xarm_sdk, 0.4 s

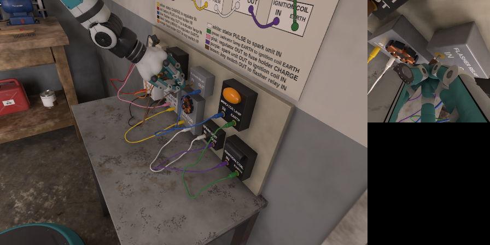R 675 -254 226, 66 -40 -64, -44 -89 11, 4, tips 0 -9 148, 8 -1 148, 2 8 150, -9 10 147, -11 -5 146. Base. Camera 216 -711 553, 59 55 -59, 71 -70 5
arm.set_servo_cartesian([675.4, -254.4, 225.8, 169.9, -49.6, -18.3])
arm.set_gripper_position(21)
arm.move_thumb(0.0, -8.7, 147.5)
arm.move_index(7.8, -1.3, 147.5)
arm.move_middle(2.2, 7.8, 149.9)
arm.move_ring(-8.7, 9.9, 147.0)
arm.move_little(-10.8, -4.8, 146.4)
base.move(0.0, 0.0, 0.0)

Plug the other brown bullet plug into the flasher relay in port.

arm.set_servo_cartesian([677.5, -256.7, 228.4, 170.0, -49.9, -18.4])
arm.set_gripper_position(0)
arm.move_thumb(0.0, 1.8, 141.5)
arm.move_index(-6.3, 1.8, 138.7)
arm.move_middle(-6.5, -8.2, 139.7)
arm.move_ring(0.5, -0.9, 139.2)
arm.move_little(1.0, 0.8, 138.8)
base.move(-0.1, 0.0, 0.0)
